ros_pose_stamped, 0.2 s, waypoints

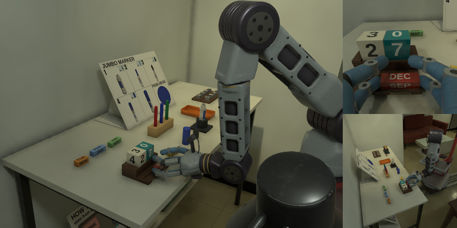R 822 -4 41, 86 -44 -26, -45 -89 0, 27, tips 19 -24 144, 18 20 143, -18 36 146, -18 -36 146. Base. Camera 780 825 536, 2 -93 -37, -100 -4 5
pose: {position: {x: 0.8215, y: -0.0042, z: 0.0407}, orientation: {x: 0.771, y: -0.185, z: 0.593, w: 0.140}}
gripper: {position: 0.0274}
thumb: {thumb_x: 0.0186, thumb_y: -0.0238, thumb_z: 0.1442}
index: {index_x: 0.0184, index_y: 0.0196, index_z: 0.1431}
middle: {middle_x: -0.0184, middle_y: 0.0362, middle_z: 0.1464}
ring: {ring_x: -0.0184, ring_y: -0.0362, ring_z: 0.1462}
base: {forward: 0.0000, left: 0.0000, turn_left: 0.000}

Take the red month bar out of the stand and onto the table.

pose: {position: {x: 0.8204, y: -0.0039, z: 0.0463}, orientation: {x: 0.770, y: -0.186, z: 0.595, w: 0.140}}
gripper: {position: 0.0490}
thumb: {thumb_x: 0.0187, thumb_y: -0.0341, thumb_z: 0.1468}
index: {index_x: 0.0184, index_y: 0.0343, index_z: 0.1463}
middle: {middle_x: -0.0184, middle_y: 0.0334, middle_z: 0.1464}
ring: {ring_x: -0.0184, ring_y: -0.0333, ring_z: 0.1462}
base: {forward: 0.0001, left: 0.0000, turn_left: 0.000}
